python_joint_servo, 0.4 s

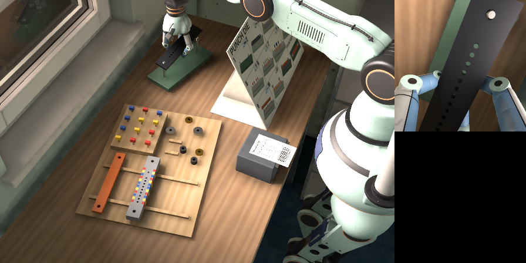R joints 19 76 34 3 72 0, 644 -214 67, -8 6 -100, 94 -34 -9, 8, tips 0 -21 146, 6 3 140, -3 6 139. Torso joints 322. Base. Camera 85 963 1149, 25 -61 -75, -92 -40 1
arm.servo_j([0.326, 1.324, 0.597, 0.051, 1.252, 0.007])
arm.gripper.move(0.008)
arm.move_thumb(0.000, -0.021, 0.146)
arm.move_index(0.006, 0.003, 0.140)
arm.move_middle(-0.003, 0.006, 0.139)
torso.move(0.322)
base.move(0.000, 0.000, 0.000)

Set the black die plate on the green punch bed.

arm.servo_j([0.326, 1.322, 0.588, 0.056, 1.260, 0.022])
arm.gripper.move(0.139)
arm.move_thumb(0.000, -0.080, 0.147)
arm.move_index(0.069, 0.040, 0.148)
arm.move_middle(-0.068, 0.041, 0.148)
